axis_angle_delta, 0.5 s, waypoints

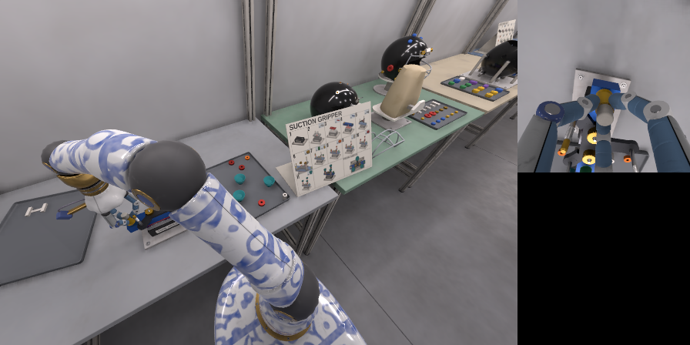R 479 314 127, 0 0 -100, 95 -31 0, 14, tips 0 -14 146, 14 7 146, -14 8 145. Base. Head -30 47. Camera 9 111 657, 59 -34 -73, -50 -87 0

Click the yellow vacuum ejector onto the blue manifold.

position: 0.0 0.0 -0.2; rotation: 0.69 -0.58 0.44 0.3; gripper: 0.0; thumb: 0.0 0.7 -0.3; index: -1.0 -0.6 -0.5; middle: 0.8 -0.5 -0.4
base: 0.0 0.0 0.0
head: 0.3 0.2
